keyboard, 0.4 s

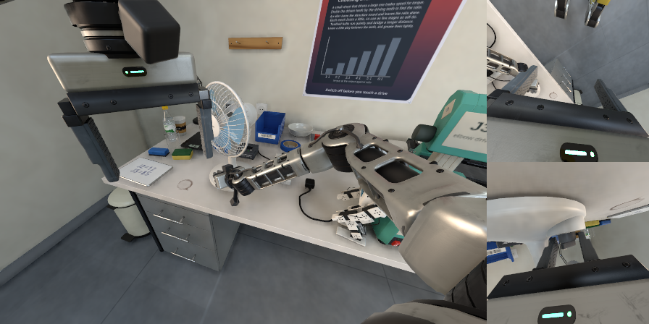R -93 432 557, -46 42 78, -86 0 -51, 40. L -108 124 193, 0 100 0, -90 0 -44, 110. Camera 486, 0 56 83, 100 0 0

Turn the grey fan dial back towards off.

R> q2
